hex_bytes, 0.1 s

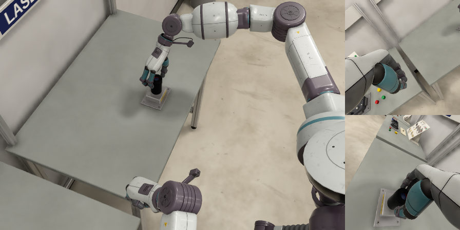R -25 1122 976, -1 100 1, -67 1 -74, 58, tips 22 19 153, 30 97 155, 6 97 154. L -45 1010 376, -1 100 1, 89 1 -46, 0, tips 21 -51 153, 30 -66 154, 6 -64 154. Camera 1243, 3 82 57, 100 -4 0

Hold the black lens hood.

80080080080080B7BE828800800800800800800800800800800800800800800800FFF800800800800800800800800800
